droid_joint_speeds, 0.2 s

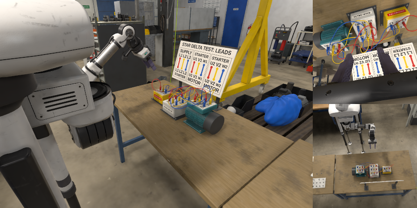R joints -91 81 50 103 -85 -96 -5, 661 353 355, 57 -1 -82, 2 100 0, 50. Torso joints 677. Base. Camera 176 -424 610, 49 73 -47, 83 -56 -1

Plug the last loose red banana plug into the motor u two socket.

done
